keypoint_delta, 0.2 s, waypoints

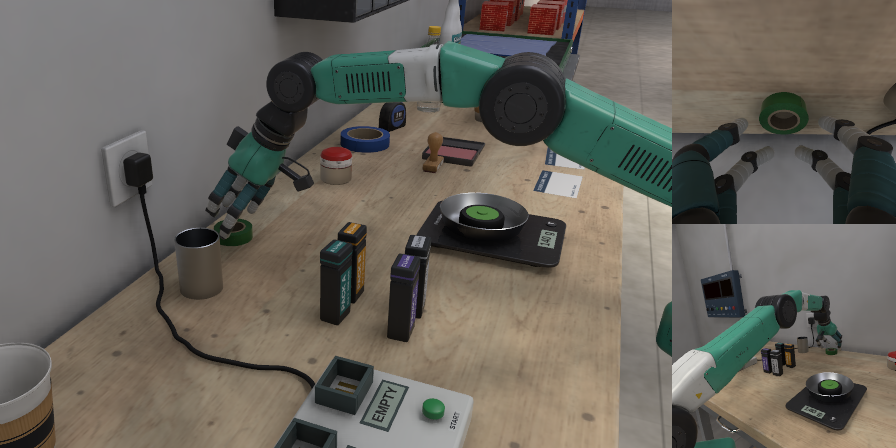R -162 438 922, -45 88 16, -32 0 -95, 79, tips 18 -48 147, 18 47 147, -18 20 144, -18 -20 144. Camera 484, 1 44 90, 100 -1 0

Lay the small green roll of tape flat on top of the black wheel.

R491516503501500505498500496t500500500i500500500m500500500r500500500
